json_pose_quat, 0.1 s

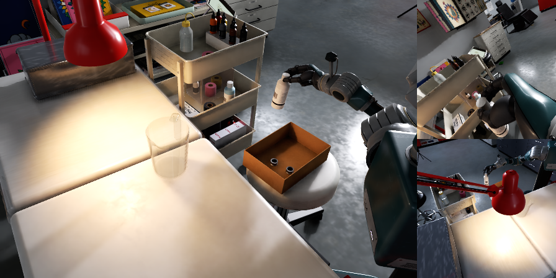R 267 -610 738, 91 -14 -39, -15 -99 1, 20, tips 16 29 124, 23 64 125, 7 63 125, -10 42 56, -22 42 51. Camera 366 511 1387, 12 -75 -65, -99 -17 1
{"arm": {"position": [0.267, -0.610, 0.738], "rotation": [0.046, 0.831, -0.062, 0.550], "gripper": 0.020, "thumb": [0.016, 0.029, 0.124], "index": [0.023, 0.064, 0.125], "middle": [0.007, 0.063, 0.125], "ring": [-0.010, 0.042, 0.056], "little": [-0.022, 0.042, 0.051]}}

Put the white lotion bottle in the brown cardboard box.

{"arm": {"position": [0.256, -0.562, 0.744], "rotation": [-0.005, 0.841, 0.011, 0.541], "gripper": 0.005, "thumb": [0.019, 0.062, 0.109], "index": [0.021, 0.047, 0.118], "middle": [0.006, 0.047, 0.117], "ring": [-0.011, 0.042, 0.056], "little": [-0.022, 0.041, 0.051]}}
